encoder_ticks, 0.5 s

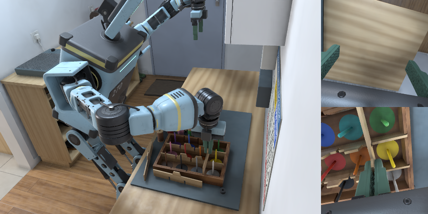R joints 121 40 -98 87 -86 86 -43, 567 -246 80, 0 -1 -100, 100 0 0, 3. L joints 153 64 -94 109 -64 112 -130, 401 344 308, 0 0 -100, 0 100 0, 110. Torso joints 415. Base. Camera 700 -957 751, -33 77 -55, 94 33 -9
3423,2509,936,3040,1066,3026,1554,3,3786,2780,980,3291,1321,3324,564,110,415,0,0,2048

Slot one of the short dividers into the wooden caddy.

3420,2507,935,3038,1066,3027,1554,0,3786,2780,980,3291,1321,3324,563,110,415,0,0,2048
